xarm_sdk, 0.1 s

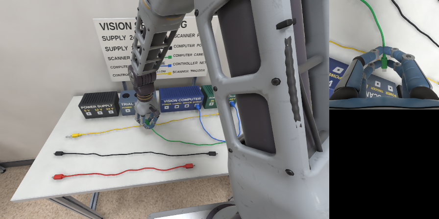R 712 204 916, -2 0 -100, -52 86 1, 0, tips 18 -7 148, 18 4 145, -18 12 146, -18 -13 145. Base. Head -7 43. Camera 292 180 1392, 72 -9 -68, -12 -99 0
arm.set_servo_cartesian([711.8, 203.7, 915.6, 179.7, -0.9, -148.9])
arm.set_gripper_position(0)
arm.move_thumb(18.3, -7.3, 147.5)
arm.move_index(18.4, 4.1, 145.5)
arm.move_middle(-18.4, 12.4, 146.1)
arm.move_ring(-18.4, -12.6, 145.3)
base.move(0.0, 0.0, 0.0)
head.move(-7.0, 43.1)

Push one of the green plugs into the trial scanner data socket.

arm.set_servo_cartesian([734.3, 197.9, 910.6, 179.7, -0.9, -164.9])
arm.move_thumb(18.6, 26.7, 124.5)
arm.move_index(18.4, -36.7, 112.6)
arm.move_middle(-18.4, -31.5, 114.8)
arm.move_ring(-18.4, 29.5, 116.0)
base.move(0.0, -0.1, 0.0)
head.move(-7.1, 43.1)
